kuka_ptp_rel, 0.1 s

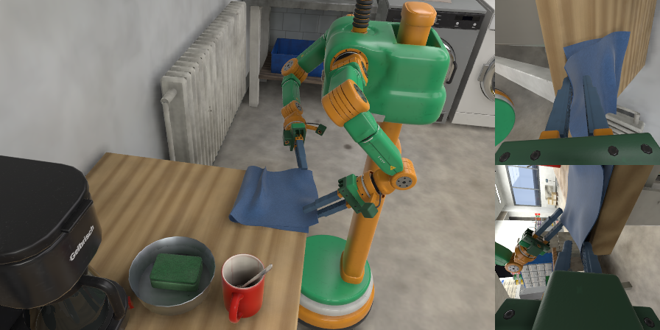R joints 47 3 -102 94 -91 9 -135, 154 240 871, -25 93 -25, 6 -25 -97, 16. L joints 149 74 77 109 86 94 -94, 121 409 871, 77 0 -64, 64 0 77, 16. Torso joints 770. Camera 145 1094 1516, 15 -78 -60, -98 -20 1

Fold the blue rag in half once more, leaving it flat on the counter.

R: PTP_REL {A1 -0.65, A2 0.65, A3 0.77, A4 0.46, A5 -0.38, A6 0.77, A7 -0.32}
R: GRIP(23.0)
L: PTP_REL {A1 -0.15, A2 0.46, A3 -0.43, A4 -0.33, A5 -0.04, A6 0.58, A7 -0.16}
L: GRIP(23.1)
